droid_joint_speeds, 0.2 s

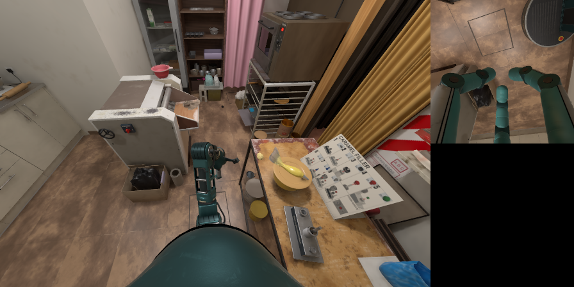R joints -8 20 118 -30 -106 -149, 477 0 1109, 0 0 -100, -77 64 0, 23, tips 0 -20 153, 17 10 152, -17 10 153. Torso joints 841. Base. Head 0 48. Camera 104 0 1735, 67 0 -74, 0 -100 0

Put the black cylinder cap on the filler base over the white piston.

[0.00, -0.01, 0.03, 0.00, -0.01, -0.01, 0.84, 0.000, 0.000, 0.000, 0.000, 0.000, 0.000, 0.000, 0.000, 0.000, 0.000, 0.110, 0.000, -0.01, 0.00, 0.00]
